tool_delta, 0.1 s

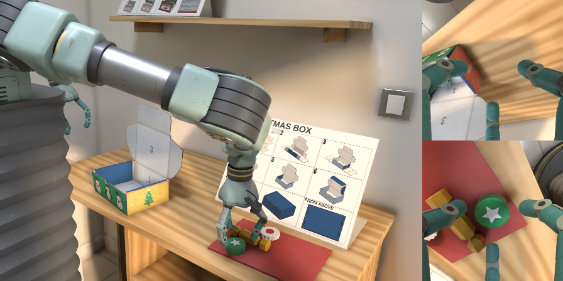R 76 485 768, 0 100 0, -99 0 17, 69, tips 0 -42 147, 37 22 146, -37 21 147. L -460 348 1184, 24 97 -3, -73 20 65, 66, tips 0 41 147, 36 -20 147, -35 -20 147. Base. Camera 540, 1 31 95, 100 -3 0

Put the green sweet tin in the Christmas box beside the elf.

R500500526500500501501t500500500i500500500m500500500 L500500500500500500501t500500500i500500500m500500500 B500500500
